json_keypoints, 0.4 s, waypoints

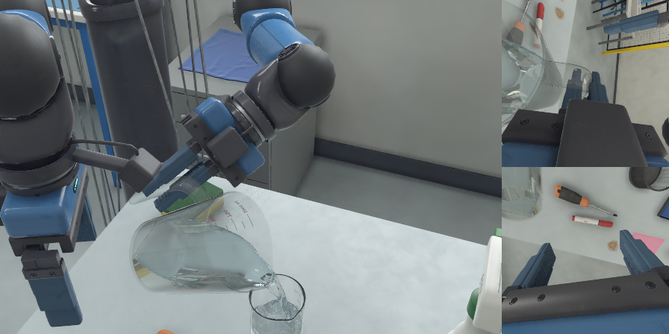R 684 -216 1143, 0 0 -100, 95 -31 0, 94. L 586 -106 1122, 11 -90 -43, -44 -43 79, 14. Camera 1092 -190 1568, -72 29 -63, 38 92 -2
{"right": {"points": [683.8, -215.8, 1263.2, 629.4, -198.3, 1143.2, 738.0, -233.1, 1143.1]}, "left": {"points": [572.0, 1.8, 1174.1, 578.2, -113.0, 1135.8, 593.2, -98.3, 1109.1]}}

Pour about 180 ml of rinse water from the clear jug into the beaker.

{"right": {"points": [683.0, -215.5, 1263.9, 628.7, -198.0, 1143.9, 737.2, -232.8, 1143.8]}, "left": {"points": [567.9, -0.5, 1173.9, 578.0, -111.4, 1128.0, 587.1, -102.4, 1112.6]}}
